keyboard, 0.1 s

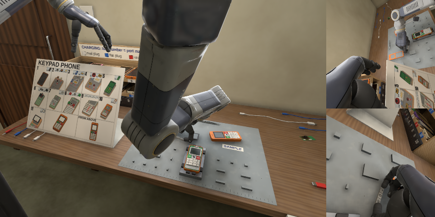R 71 474 588, 0 100 0, -81 0 59, 20, tips 17 22 107, 17 70 108, 7 44 68, -10 40 61, -21 40 55. L -254 142 675, 0 100 0, -99 0 -14, 96, tips 15 12 123, 21 -106 124, 4 -106 125, -13 -107 122, -28 -104 102. Base. Camera 1294, 0 49 87, 100 -1 0

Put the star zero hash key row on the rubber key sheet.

R> r1 x15
